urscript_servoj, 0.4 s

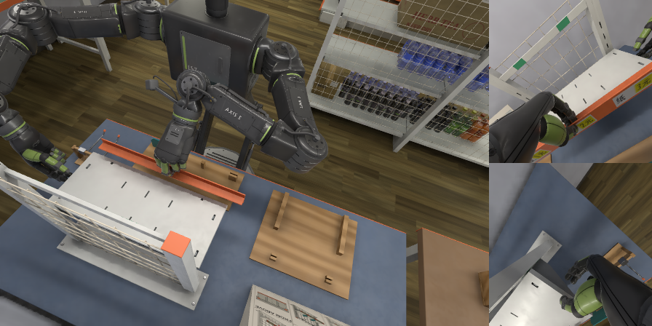R joints 95 52 -99 78 122 -71 109, 547 -208 990, 1 92 -39, 4 -39 -92, 30, tips 15 24 124, 23 69 126, 6 69 126, -10 40 66, -22 40 59. L joints 86 31 -71 124 56 -103 83, 440 63 1052, 4 -2 -100, -100 1 -4, 0, tips 15 -40 124, 23 -52 125, 5 -52 124, -10 -43 56, -22 -41 51. Torso joints 417. Base. Camera 734 313 1632, -55 -11 -83, -36 93 11
servoj([1.6493, 0.9016, -1.7357, 1.3620, 2.1213, -1.2362, 1.8969]) # right
rq_move(175) # right
set_thumb([0.015, 0.024, 0.124]) # right
set_index([0.023, 0.069, 0.126]) # right
set_middle([0.006, 0.069, 0.126]) # right
set_ring([-0.010, 0.040, 0.066]) # right
set_little([-0.022, 0.040, 0.059]) # right
servoj([1.5026, 0.5404, -1.2462, 2.1659, 0.9728, -1.7957, 1.4403]) # left
rq_move(255) # left
set_thumb([0.015, -0.040, 0.124]) # left
set_index([0.023, -0.052, 0.125]) # left
set_middle([0.005, -0.052, 0.124]) # left
set_ring([-0.010, -0.043, 0.056]) # left
set_little([-0.022, -0.041, 0.051]) # left
set_torso([0.417])
set_base([0.000, 0.000, 0.0000])

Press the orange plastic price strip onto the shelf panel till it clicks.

servoj([1.6529, 0.9016, -1.7351, 1.3634, 2.1217, -1.2385, 1.8996]) # right
rq_move(174) # right
set_middle([0.006, 0.070, 0.126]) # right
set_little([-0.021, 0.039, 0.059]) # right
servoj([1.5615, 0.4209, -1.3237, 2.0923, 0.9762, -1.7806, 1.5182]) # left
set_thumb([0.016, -0.060, 0.115]) # left
set_index([0.021, -0.043, 0.121]) # left
set_middle([0.005, -0.043, 0.120]) # left
set_torso([0.415])
set_base([0.000, 0.000, 0.0001])
